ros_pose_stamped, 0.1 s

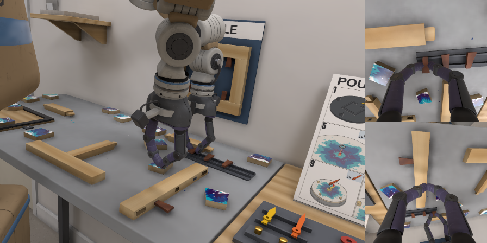R 341 62 892, 1 22 -97, -69 71 16, 0, tips 0 -4 144, 0 6 145. L 459 251 846, 0 0 -100, 67 -74 0, 7, tips 0 11 145, 0 -13 145. Base. Camera 260 -439 1125, 21 94 -28, 98 -19 10
right_pose: {position: {x: 0.3407, y: 0.0624, z: 0.8923}, orientation: {x: -0.368, y: 0.923, z: 0.103, w: 0.045}}
right_gripper: {position: 0.0000}
right_thumb: {thumb_x: 0.0000, thumb_y: -0.0038, thumb_z: 0.1441}
right_index: {index_x: 0.0000, index_y: 0.0056, index_z: 0.1454}
left_pose: {position: {x: 0.4589, y: 0.2510, z: 0.8465}, orientation: {x: 0.933, y: 0.361, z: 0.001, w: 0.001}}
left_gripper: {position: 0.0071}
left_thumb: {thumb_x: 0.0000, thumb_y: 0.0111, thumb_z: 0.1449}
left_index: {index_x: 0.0000, index_y: -0.0126, index_z: 0.1453}
base: {forward: 0.0000, left: 0.0000, turn_left: 0.000}

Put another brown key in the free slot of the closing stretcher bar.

right_pose: {position: {x: 0.3408, y: 0.0624, z: 0.8924}, orientation: {x: -0.368, y: 0.923, z: 0.104, w: 0.045}}
right_thumb: {thumb_x: 0.0000, thumb_y: 0.0232, thumb_z: 0.1258}
right_index: {index_x: 0.0000, index_y: -0.0349, index_z: 0.1141}
left_pose: {position: {x: 0.4584, y: 0.2483, z: 0.8747}, orientation: {x: 0.930, y: 0.369, z: 0.000, w: 0.001}}
left_gripper: {position: 0.0000}
left_thumb: {thumb_x: 0.0000, thumb_y: -0.0099, thumb_z: 0.1338}
left_index: {index_x: 0.0000, index_y: 0.0185, index_z: 0.1280}
base: {forward: 0.0002, left: -0.0001, turn_left: 0.000}
